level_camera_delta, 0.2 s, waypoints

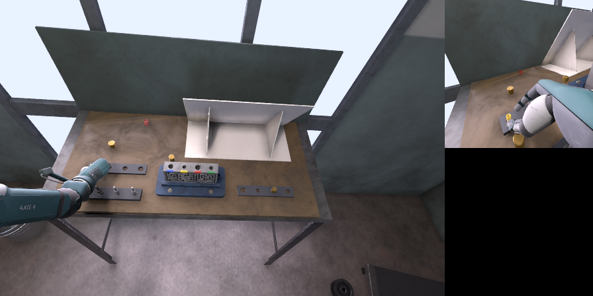R -376 738 434, -50 71 50, 71 0 71, 11, tips 15 28 124, 15 66 126, 6 44 74. Base. Camera 1638, 7 80 59, 100 -9 0

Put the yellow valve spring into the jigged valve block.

R491510508500499500499t500499500i500500500m500500500 B500500500
